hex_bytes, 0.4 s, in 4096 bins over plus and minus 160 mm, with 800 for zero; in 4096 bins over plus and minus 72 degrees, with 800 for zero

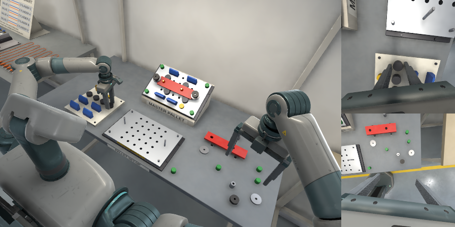R 296 554 343, 0 100 0, 70 0 -72, 128. L -272 830 873, 0 100 0, -28 0 -96, 45. Base. Camera 867, 7 71 71, 100 -9 0

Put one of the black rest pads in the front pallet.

80080080080080080000080280380C7FC7FE800A6C800800800
